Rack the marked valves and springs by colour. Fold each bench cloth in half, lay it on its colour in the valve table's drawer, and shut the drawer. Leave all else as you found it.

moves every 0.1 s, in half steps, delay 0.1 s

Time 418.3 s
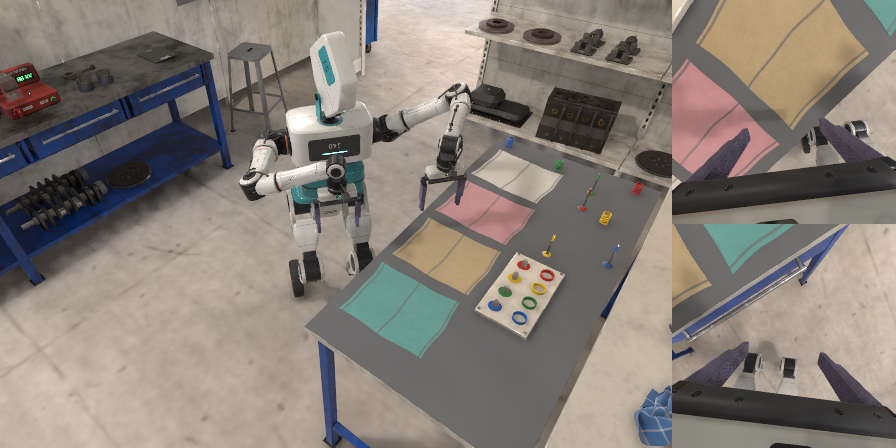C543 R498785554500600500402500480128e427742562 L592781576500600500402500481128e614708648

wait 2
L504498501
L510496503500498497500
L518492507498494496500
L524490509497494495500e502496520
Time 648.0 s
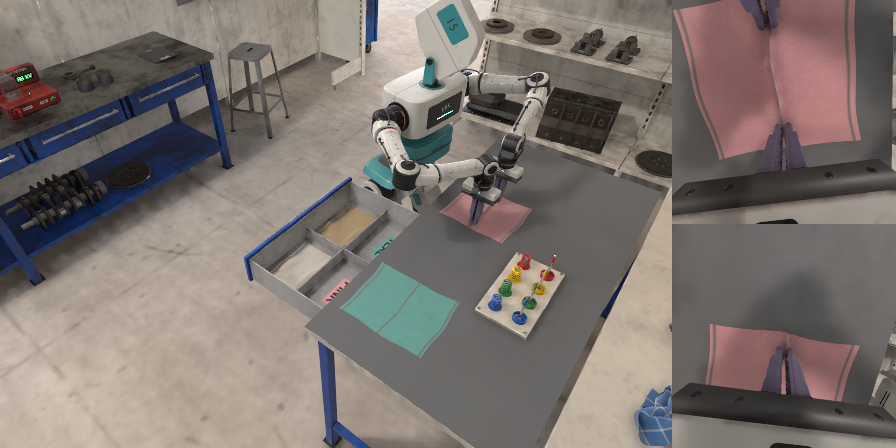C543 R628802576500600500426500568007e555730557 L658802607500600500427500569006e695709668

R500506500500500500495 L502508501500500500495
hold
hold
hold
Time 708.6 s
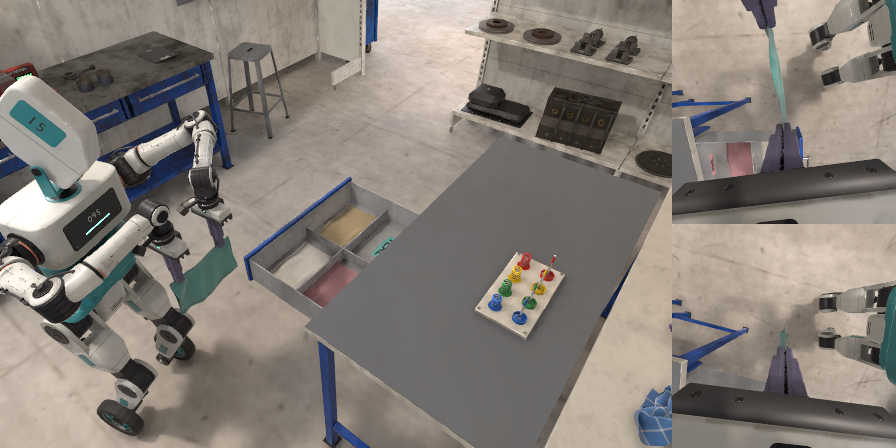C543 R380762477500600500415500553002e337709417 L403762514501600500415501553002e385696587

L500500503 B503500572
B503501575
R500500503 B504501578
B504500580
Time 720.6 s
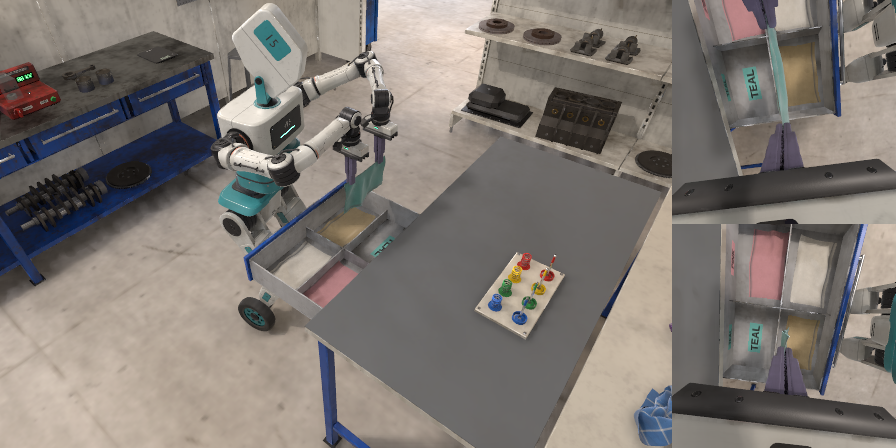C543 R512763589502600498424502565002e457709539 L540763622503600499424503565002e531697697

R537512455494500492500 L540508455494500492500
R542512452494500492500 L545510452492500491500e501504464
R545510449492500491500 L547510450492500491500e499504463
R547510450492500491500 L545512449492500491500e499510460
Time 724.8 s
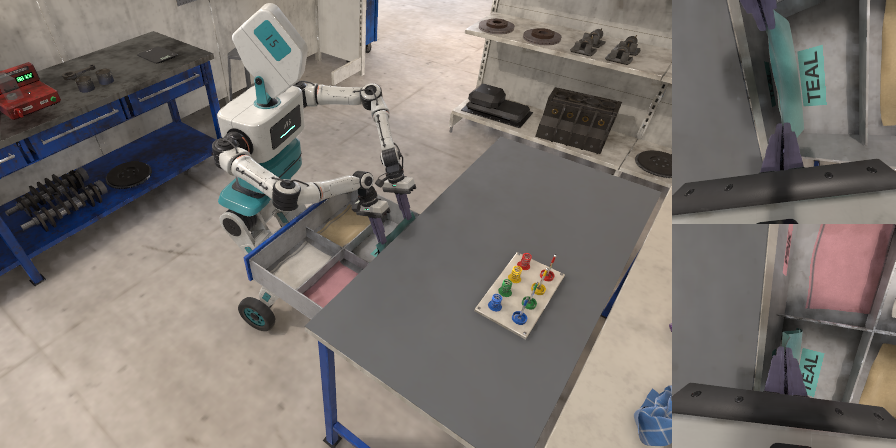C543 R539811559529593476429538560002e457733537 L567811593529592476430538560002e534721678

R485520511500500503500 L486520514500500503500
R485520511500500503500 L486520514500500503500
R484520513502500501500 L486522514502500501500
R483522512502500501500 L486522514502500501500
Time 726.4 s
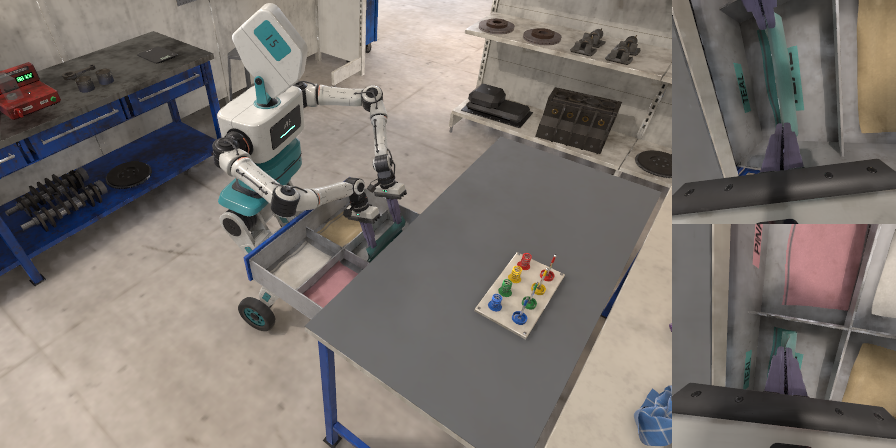C543 R531822566526594478428534561002e456738537 L559822600526594478429534561002e535725681

R484516513505500507500 L483516514503500505500
R482518516505500507500 L482520516505500507500
R482518516506500505500 L482520516506500508500
R480518515505500507500 L480520515506500508500
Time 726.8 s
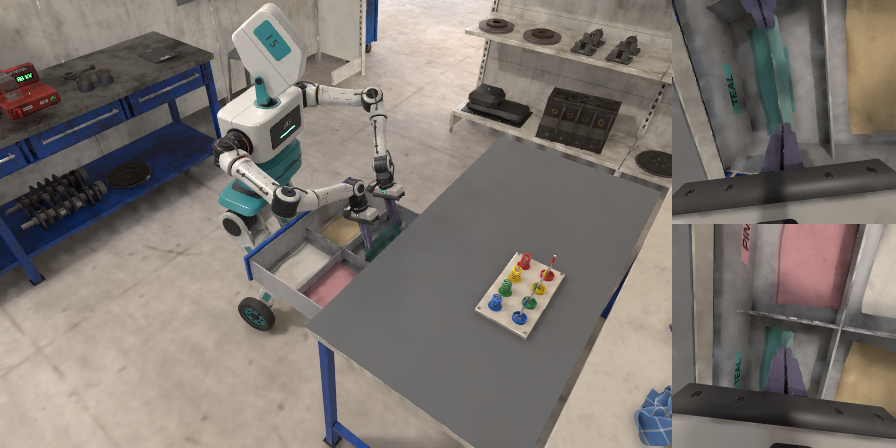C543 R527826569521596482426528562002e456741537 L555826603522596482427528562002e535727682

R481518513506500508500 L481518513506500505500e499502492
R483518514506500508500 L484516513506500505500
R485516511505500507500 L487514513506500508500
R485514511505500507500 L488512511505500507500
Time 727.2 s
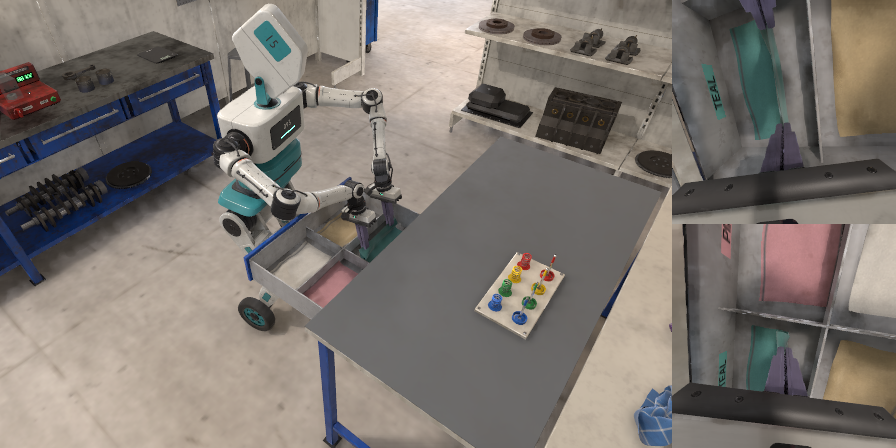C543 R523830572516598486425521563002e455743537 L551829606517598486426522563002e535728681

R487514510506500505500e502498501 L488512511505500507500
R488514508506500505500e502498501 L490514509505500507500
R491512508505500507500e500506503 L491514508506500505500
R488512508505500507500 L490514509506500505500
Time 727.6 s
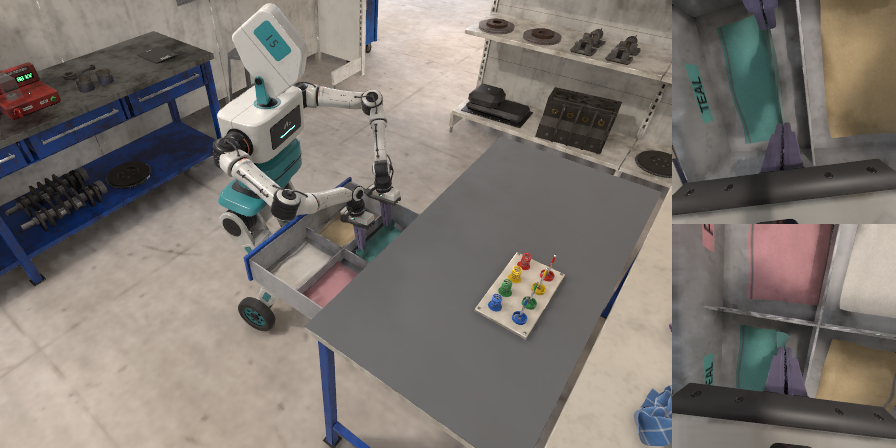C543 R521833574512599490424515563002e456744538 L549832608512599490425516564002e535730680

R488512508503500505500 L490512509505500507500
R489512507503500505500 L491510508503500505500
R492510506503500505500 L494510508505500504500
R492508506505500504500 L492508506505500504500
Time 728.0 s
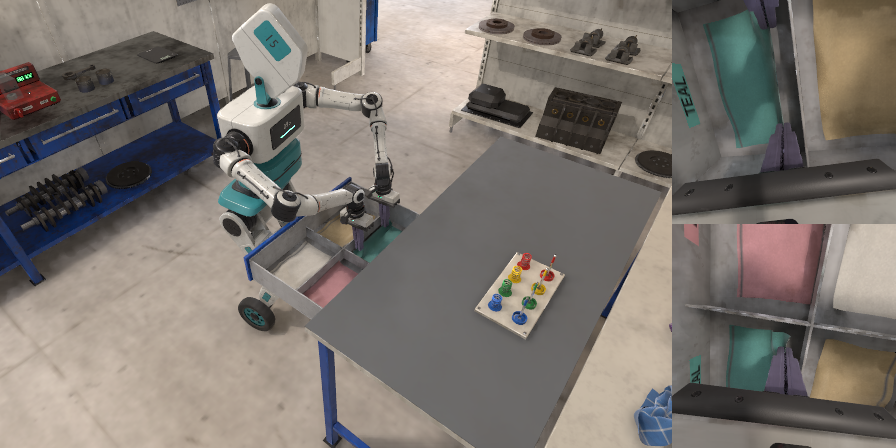C543 R518835576508599493424510564002e456745538 L547835610508599493424511564002e535732679

R493506505505500504500 L492508506503500503500
R493506505 L493508505503500503500
R495506506502500504500 L495508506503500503500
R496506505502500504500 L496506505503500503500
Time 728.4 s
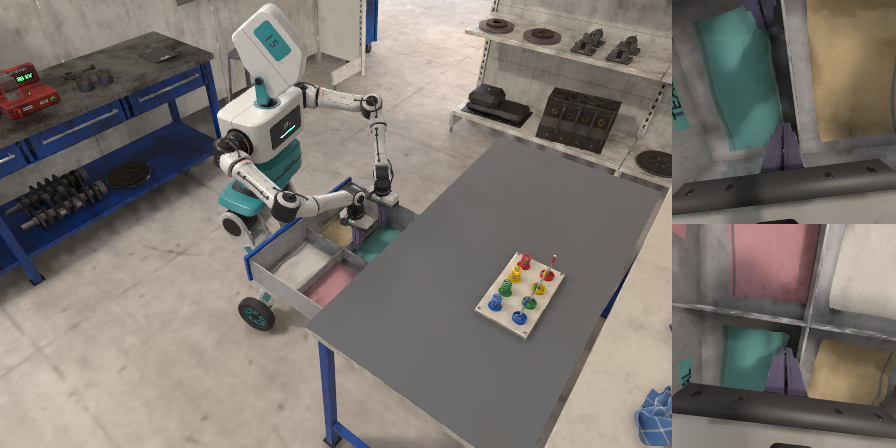C543 R517837577505600496423507564002e456746539 L545837611506600496424507565002e534733679

hold
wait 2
R500500500500500500515 L500500500500500500515
R500500500500500500508 L500500500499500502508
hold
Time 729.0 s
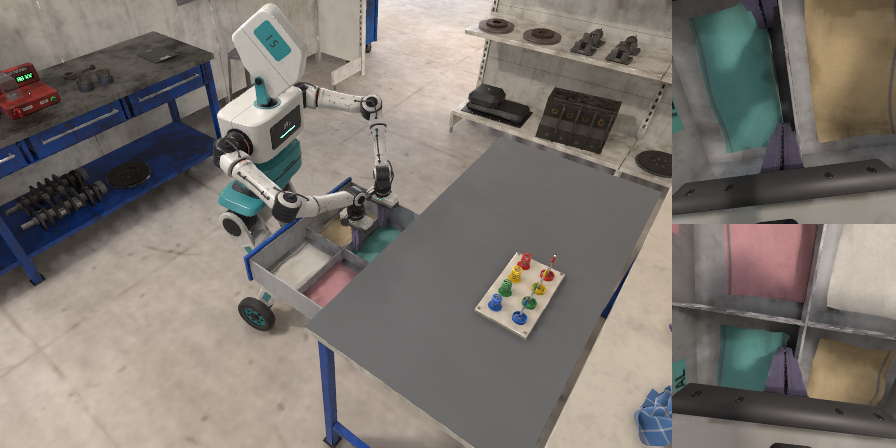C543 R517837578504600497423505564002e456747539 L545837611505600497424506565002e534733679

hold
hold
hold
hold
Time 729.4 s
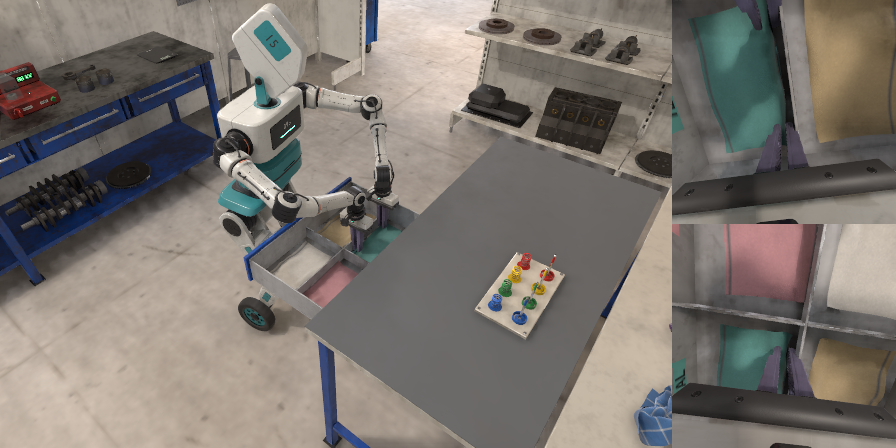C543 R517837578504600497423505564010e456747539 L545837611504600496424506565010e534734679

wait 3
R500492500 L500492500
R500482500 L500484500
R500476500 L500478500
R500474500502500501500 L501474498502500501500
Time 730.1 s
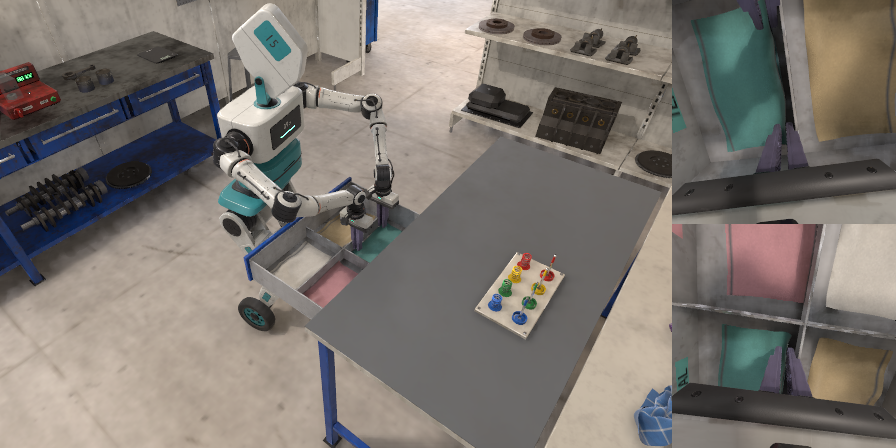C543 R517835578504600497423505564010e456745538 L545835612504600496424506565010e535732680

R500472500 L503472497
R500470500 L501470498
R500466500502500501500 L500466500502500501500e502474501
R500462500 L500458500
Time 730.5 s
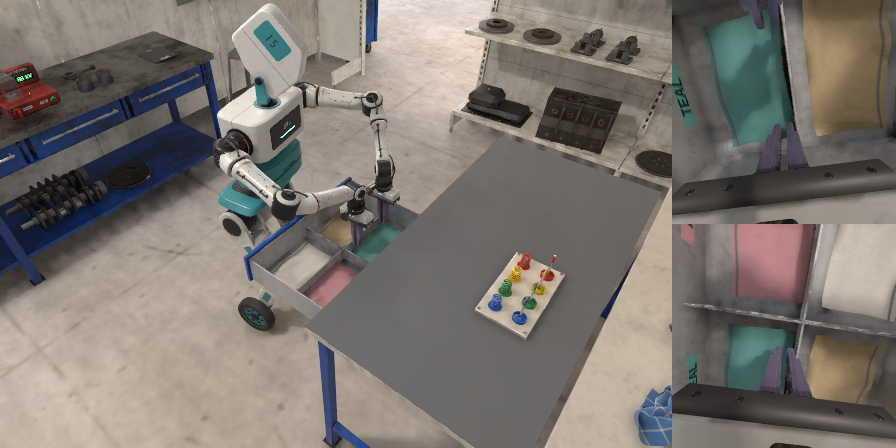C543 R517828578504600498423504564010e455742537 L545829611503600497424505565010e535728680

R500454500500500503500 L499452502502500501500
R500446500 L500446503502500501500
R500442503502500501500 L497440503503500503500
R497444503503500503500 L496440502
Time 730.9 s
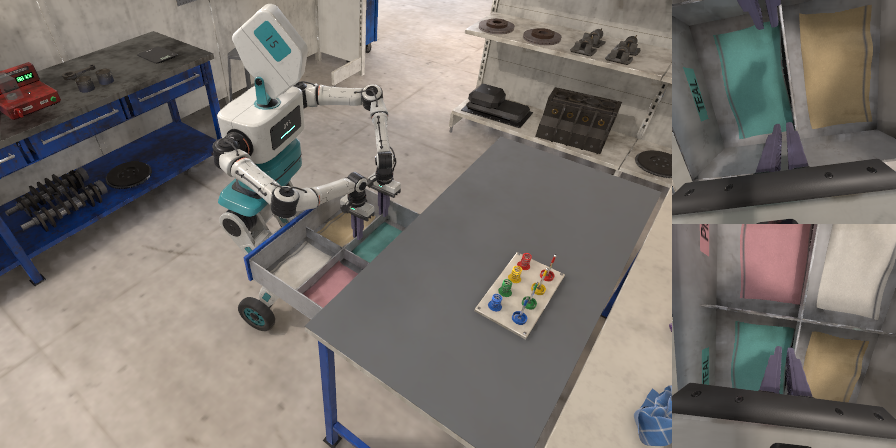C543 R517817578502600498423503564010e455736535 L545817612503600498424503565010e535722682

R497446503 L496444502
R496448502500500503500 L497448503502500501500e498468506
R497454500 L497454503502500504500
R498464499502500501500 L497462500
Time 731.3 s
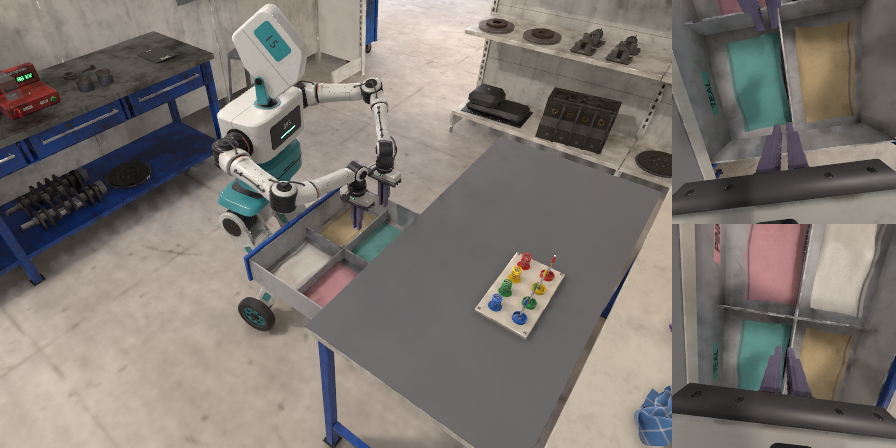C543 R516805579501600499423501564010e455731535 L544805612502600499424502565010e535715684

R499474502 L499474502
R500480500 L499482502
R500490500 L500492500
R500498500
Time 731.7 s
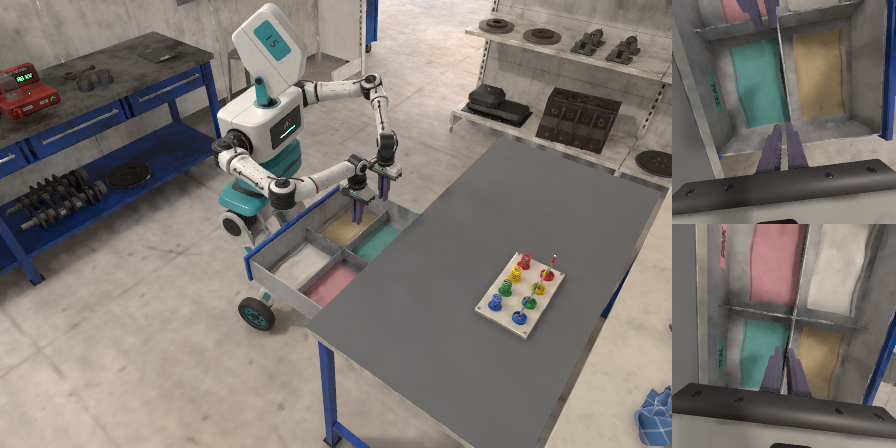C543 R516800579501600500423501564010e455729534 L544799612501600499424501565010e535714685

hold
hold
B499500500
B492500500
B478500500
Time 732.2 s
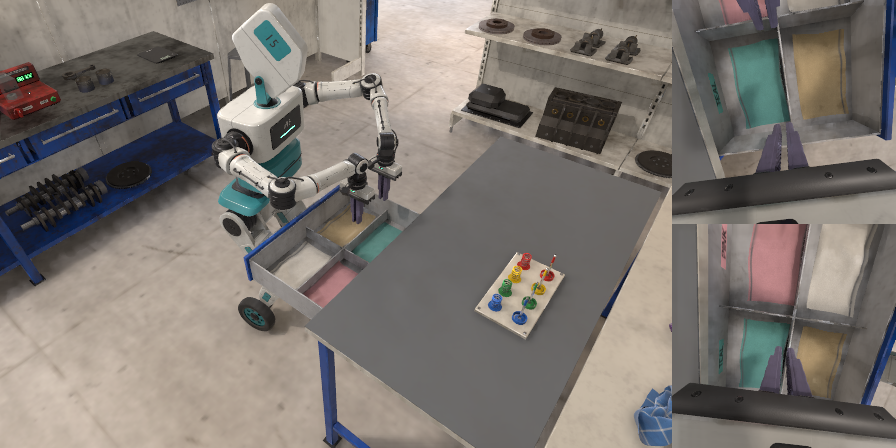C543 R516800579500600500423500564010e454729535 L544800612500600500424501565010e534714685

B463500500
R495496503500500500500 B452500500
R499498502 B446500500
B444500500
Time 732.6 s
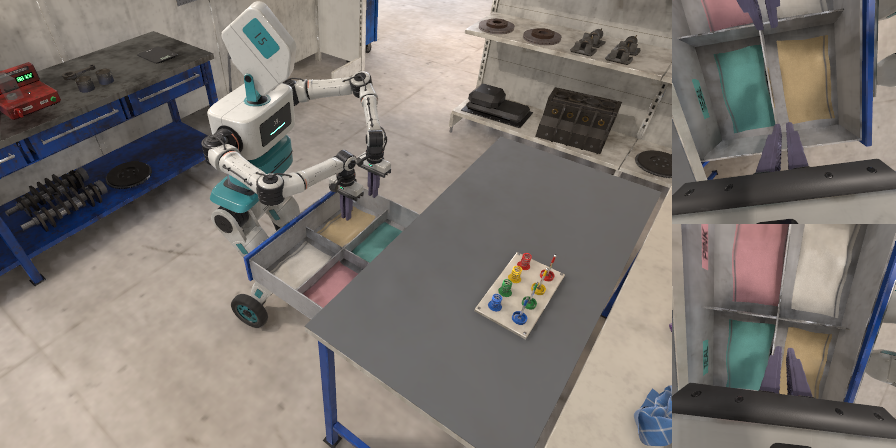C543 R500800587500600500423500564010e437729544 L528800621500600500424500565010e517714695

R500500500 B448500500
B456500500
B468500500
B483500500
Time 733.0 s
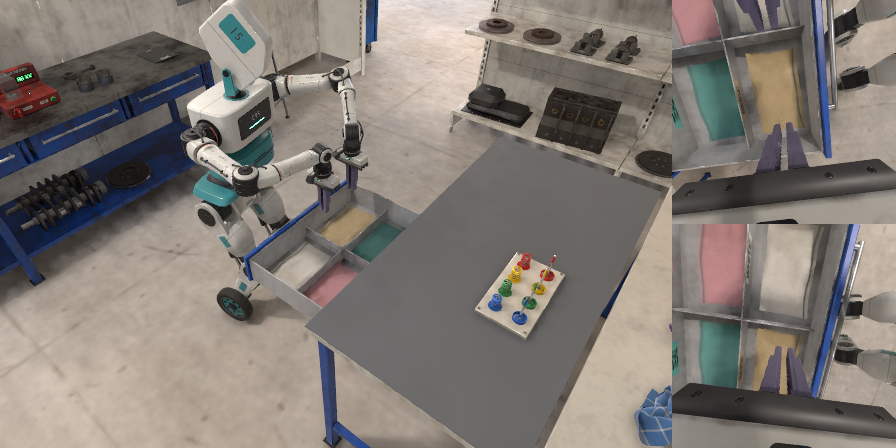C543 R483800597500600500423500564010e422729553 L511799630501600499424501565010e502714703

hold
hold
hold
hold
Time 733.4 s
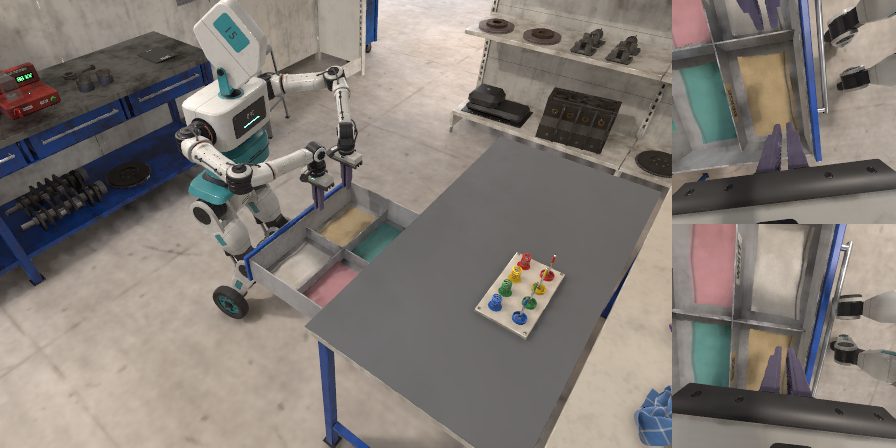C543 R480800598500600500423500564010e419729554 L508800632500600499424501565010e498714705

hold
hold
R493502505498500499500 L497498513
R484506510497500495504 L494494529500500500505
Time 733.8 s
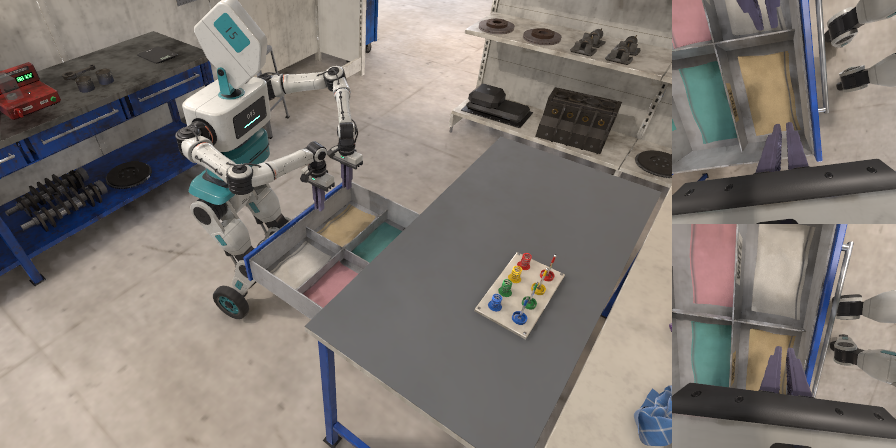C543 R479800599500600500423500564010e418729554 L507800632500600500424501565010e498713706

R470508517494500492500 L492488548
R461510522492500491500 L487482562500500500508
R454510527491500490500 L484480572
R452512530489500488510 L482480578502500501504
